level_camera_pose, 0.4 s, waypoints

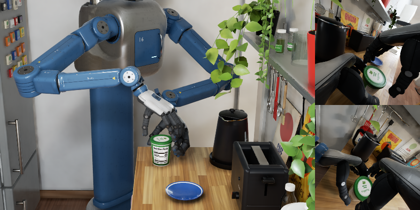R 19 717 1809, 1 100 1, 96 0 -30, 114, tips 21 -2 177, 29 132 178, 6 134 178, -18 135 173, -39 137 151. L 29 773 1820, -48 56 -67, -81 0 58, 106, tips 22 -2 177, 29 -129 178, 6 -129 178, -18 -130 172, -39 -135 152. Camera 850, 0 31 95, 100 -1 0
R505679702501600501596500470114t500500500i500500500m500500500r500500500l500500500 L507693705452556433419500558106t500500500i500500500m500500500r500500500l500500500

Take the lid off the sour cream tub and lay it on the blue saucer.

R504683702501600501596500470114i501504499l500498501 L505696702452556432419500558104t500499499m500499500l500503501
